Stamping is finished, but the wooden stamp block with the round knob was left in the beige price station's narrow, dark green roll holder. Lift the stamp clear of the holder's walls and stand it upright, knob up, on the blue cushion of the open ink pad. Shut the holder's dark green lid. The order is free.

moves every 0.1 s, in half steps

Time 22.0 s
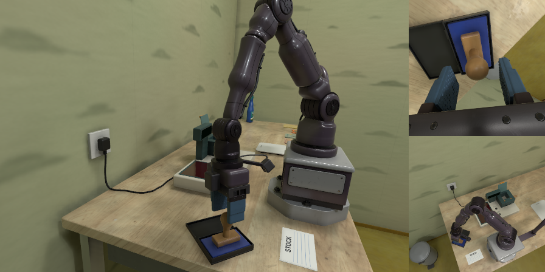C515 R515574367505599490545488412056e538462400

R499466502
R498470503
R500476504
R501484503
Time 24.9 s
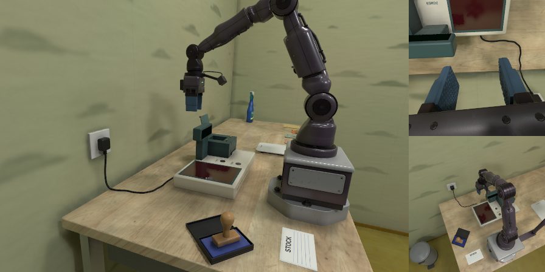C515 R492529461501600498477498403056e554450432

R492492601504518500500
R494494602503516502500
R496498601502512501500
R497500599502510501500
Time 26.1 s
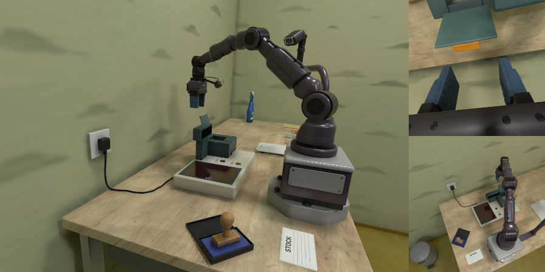C515 R494535515500600500464500407056e542469459

R505520516
R504514509
R503508504
hold
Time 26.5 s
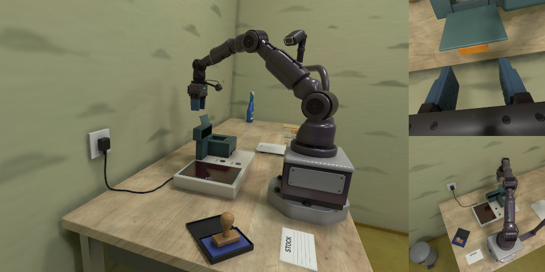C515 R494537517500600500464500407056e542471461

R500500500
hold
R500500500
R500502500
R500506500500500500496
R500508500
R501510498500500500496
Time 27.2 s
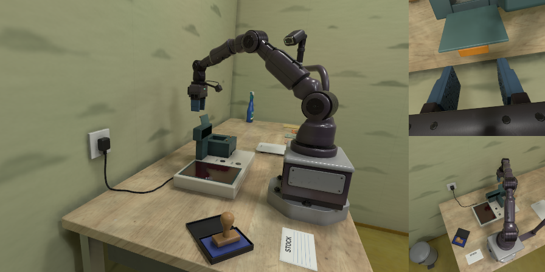C515 R494539517500600500464500407052e542471461

R503512499
R502512501
R503512502
R503512499
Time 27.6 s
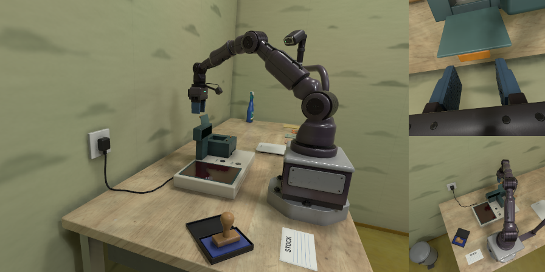C515 R495541517500600500464500407048e541471462

R502510497
R502510497
R503510499
R503510499
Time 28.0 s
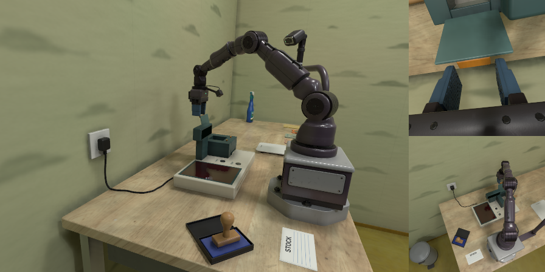C515 R495544516500600500464500407048e541471462

R503510499
R503510499
R503508499
R503506499
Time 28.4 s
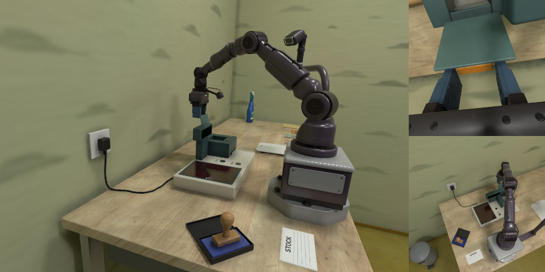C515 R496546516500600500464500407048e541472462

hold
hold
R500500500500500500497
hold
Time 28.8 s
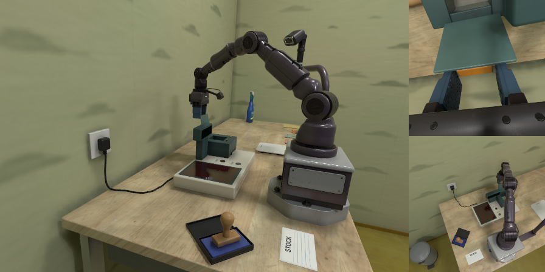C515 R496546516500600500464500407047e541472462

hold
R500500500500500500497
hold
R500500500500500500497
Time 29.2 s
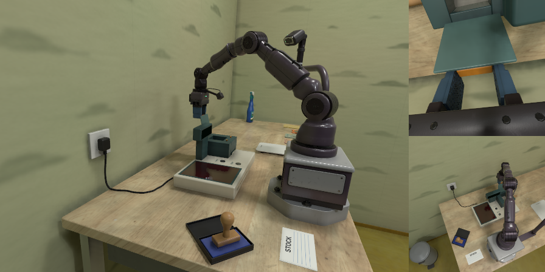C515 R496546516500600500464500407042e541472462

hold
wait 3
R501498498
hold
R504496497
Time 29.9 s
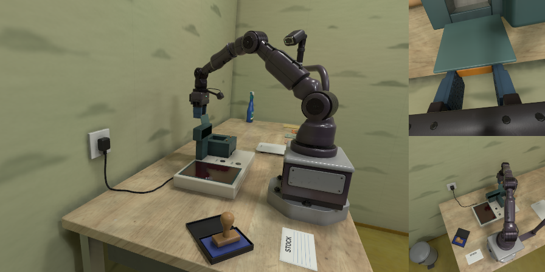C515 R496546516500600500464500407040e542471462

R507494495
R512494495
R513494493
R516492493
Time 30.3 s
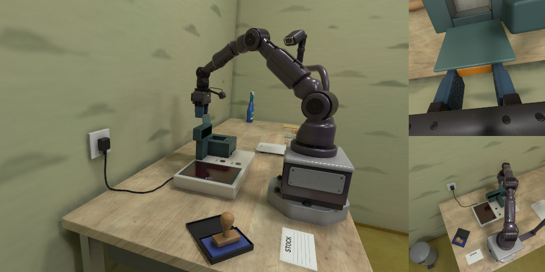C515 R499545515500600500464500407040e543469461

R518492492
R521494491
R521496491
R523496492
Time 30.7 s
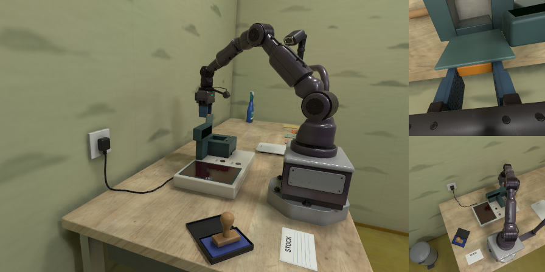C515 R503544513499600500464500407040e546466459

R523498492
R523500492
R523500492
R521502491
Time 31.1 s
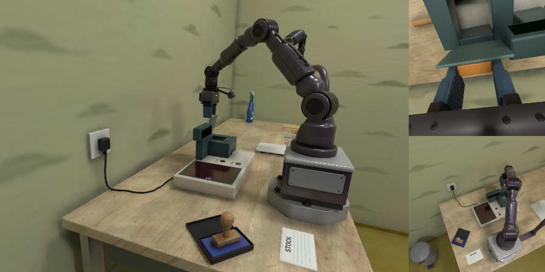C515 R508544512499600500464500407040e548463457

R519504490
R520506488
R522508489
R521510491
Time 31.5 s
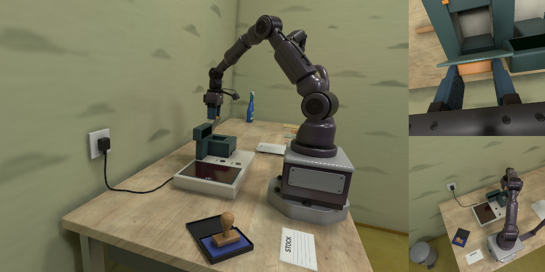C515 R513546510499600500464500407040e551460456

R519512490
R518514492
R518516492
R518516492
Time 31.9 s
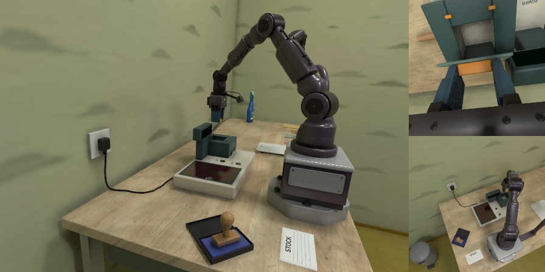C515 R517549508500600500464500407040e552459456

R516518493
R516518493
R516520493
R515520494
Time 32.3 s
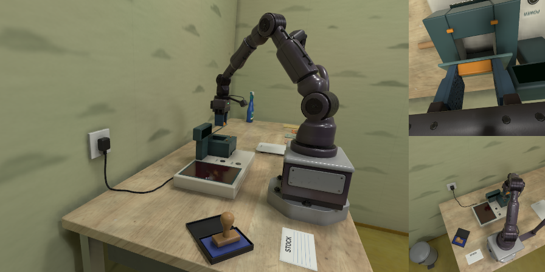C515 R521553507500600500464500407040e553459456

R512520495
R509520496
R508520498
R506518497
